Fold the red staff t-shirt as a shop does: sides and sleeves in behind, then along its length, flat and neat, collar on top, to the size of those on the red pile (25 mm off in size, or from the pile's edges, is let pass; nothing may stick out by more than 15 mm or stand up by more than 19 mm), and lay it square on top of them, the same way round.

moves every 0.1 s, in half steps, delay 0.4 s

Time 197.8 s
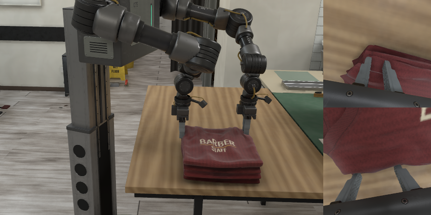C520 R525655590500600500495500400065e536559537 L593654593501600500495500400024e586547641

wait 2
R485496500 L498488500
R471494501 L498472500500500500505
R469488502 L500462500
R476482502500500500505 L500458498500500500511e505464505
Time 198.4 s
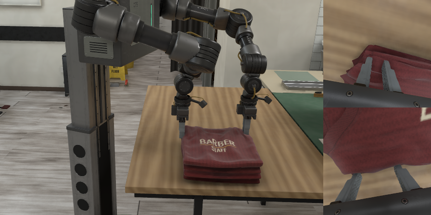C520 R525655590500600500495500400065e536559537 L593654593500600500496500400022e586547641

R490466501 L500456498
R499450496500500500510 L500456498500500500513
R507436496e516442500 L501458498
R509430496500500500509e520418505 L503456497500500500517
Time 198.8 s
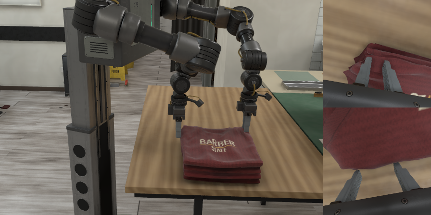C520 R521653590500600500495500400065e536560537 L593649593500600500496500400027e587544642

R512434499e516420506 L502456500
R516440500498500500510e510438499 L502454500500500500525
R523446502 L501454498
R530448503500500502511 L503452497500500500534
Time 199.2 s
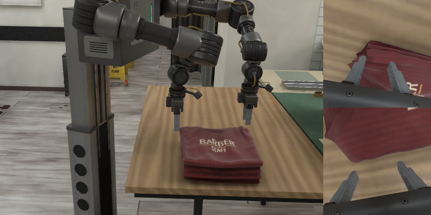C520 R520644590500600501495501400079e538552537 L593640593500600500496500400045e588536643

R536450505e504436501 L503452497
R537456507 L503456497
R524474506e500458506 L501470498
Re499486502
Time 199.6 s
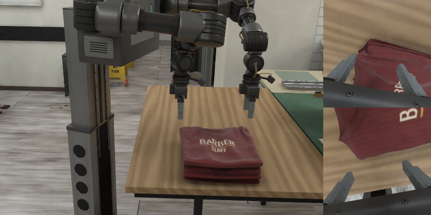C520 R524631590501600500495500400098e540538537 L593631592500600500496500400085e589530644

R500498500
hold
L502498500
hold
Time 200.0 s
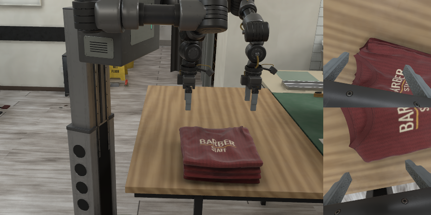C520 R530622591500600500495500400109e541527537 L594622592500600500496500400110e589524645

R498502500 L500502502
hold
L500502500
hold
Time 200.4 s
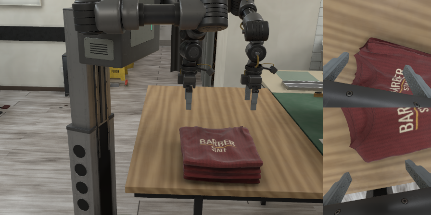C520 R530622591500600500495500400109e541526537 L594622592500600500495500400110e589524646

hold
hold
R492486484 L493484479
R483472467 L487470458
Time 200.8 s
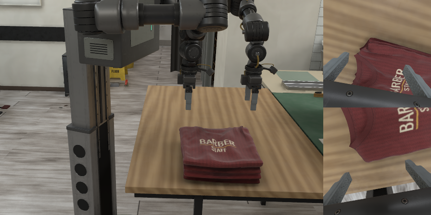C520 R530622591500600500495500400109e541527537 L594622592500600500495500400110e589524646

R476460454 L483458440
R473454449 L479454435
R474456453 L482456438
R480464462 L485464450
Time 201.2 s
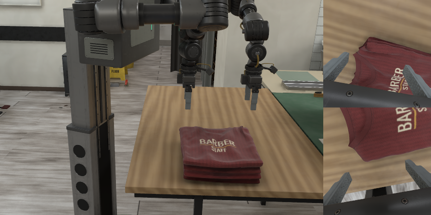C520 R529620589500600500495500400109e541526536 L594620589500600499496499400110e589524645

R489480480498500500500 L491480473
hold
hold
hold
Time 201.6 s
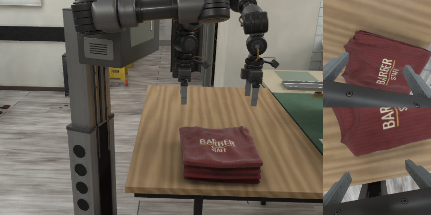C520 R524611579500600501495501400109e539519527 L590611576500600500495500400110e586519634

L500500500
hold
R499500496 L500498498
R500498498 L500496498
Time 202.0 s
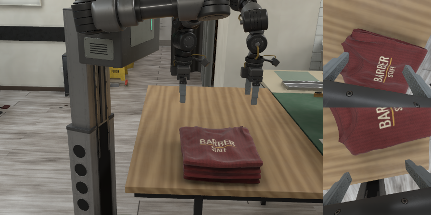C520 R523609578500600500495500400109e539516525 L589610575500600500496500400110e585518631

hold
hold
hold
hold
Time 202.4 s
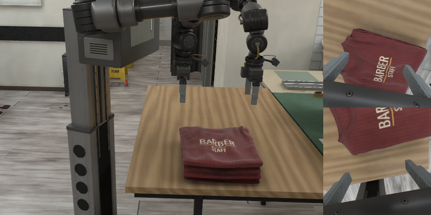C520 R523609577500600500495500400109e539516525 L589609574500600500496500400110e585518631

hold
hold
hold
hold
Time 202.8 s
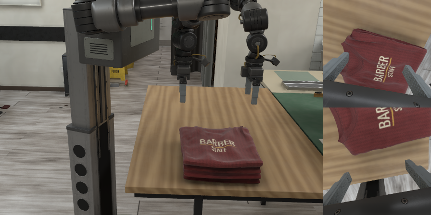C520 R523609578500600500495500400109e539516524 L589609574500600500496500400110e585517631

hold
hold
hold
hold
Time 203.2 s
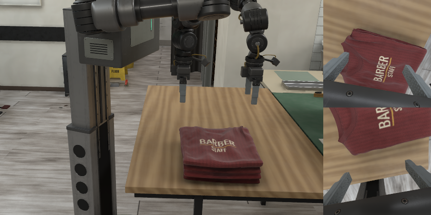C520 R523609578500600500495500400109e539516524 L589609574500600500496500400110e585517631

done
